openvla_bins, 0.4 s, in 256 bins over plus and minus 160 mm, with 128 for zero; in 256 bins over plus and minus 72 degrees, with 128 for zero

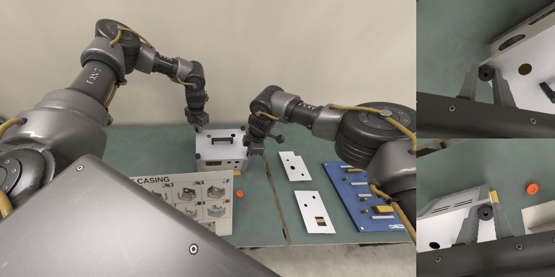R 182 69 686, 0 63 78, -2 78 -63, 23. L -52 -45 778, 0 63 78, 74 53 -42, 23. Base. Camera 734, 0 -63 -78

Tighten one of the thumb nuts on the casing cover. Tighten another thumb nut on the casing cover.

128 128 128 128 141 144 31 128 128 128 128 128 128 31 128 128 128
